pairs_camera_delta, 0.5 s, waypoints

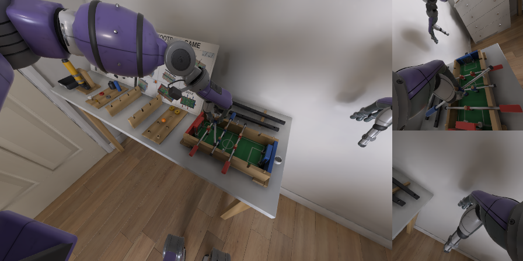R 491 -6 391, 0 62 78, 50 -68 54, 96, tips 15 -12 123, 21 106 124, 4 106 125, -13 107 122. L 66 -35 438, 2 57 82, -99 -8 8, 0, tips 15 -35 124, 16 -55 126, 7 -44 63, -10 -42 56. Base. Head 14 52. Camera 1237, 0 -62 -78

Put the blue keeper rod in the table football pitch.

R: position x=+0 y=+0 z=+0 rotation rx=+0.0 ry=+0.0 rz=-0.2 thumb thumb_x=+0 thumb_y=+0 thumb_z=+0 index index_x=+0 index_y=+0 index_z=+0 middle middle_x=+0 middle_y=+0 middle_z=+0 ring ring_x=+0 ring_y=+0 ring_z=+0 | L: position x=+140 y=+57 z=-20 rotation rx=+1.3 ry=+15.4 rz=+17.9 grip=+1 thumb thumb_x=+2 thumb_y=-16 thumb_z=-5 index index_x=+3 index_y=+16 index_z=-6 middle middle_x=+0 middle_y=+0 middle_z=+0 ring ring_x=+0 ring_y=+0 ring_z=+0 | base forward=+0 left=+0 turn_left=+0.0
